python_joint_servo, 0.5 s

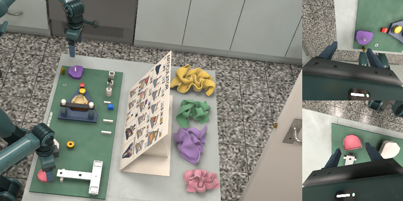R joints 82 68 -88 119 -95 87 -154, 385 -287 50, 0 0 -100, -43 90 0, 76. L joints 103 68 -98 117 -84 91 41, 395 298 122, 0 0 -100, -14 -99 0, 90. Torso joints 379. Base. Camera 672 -1226 1543, 4 66 -75, 99 6 10
right.servo_j([1.428, 1.188, -1.529, 2.085, -1.660, 1.519, -2.684])
right.gripper.move(0.076)
left.servo_j([1.795, 1.187, -1.711, 2.038, -1.466, 1.594, 0.710])
left.gripper.move(0.090)
torso.move(0.379)
base.move(0.000, 0.000, 0.000)

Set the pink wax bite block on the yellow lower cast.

right.servo_j([1.378, 1.182, -1.553, 2.070, -1.712, 1.465, -2.686])
